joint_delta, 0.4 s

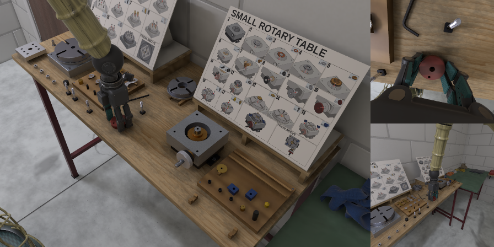R joints 136 -6 -11 119 34 -21 153, 631 -281 880, 0 0 -100, -17 -99 0, 56. Torso joints 655. Base. Camera 181 -946 1650, 53 45 -71, 65 -76 0

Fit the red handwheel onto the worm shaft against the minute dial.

R516492494504499483502488 B500500500
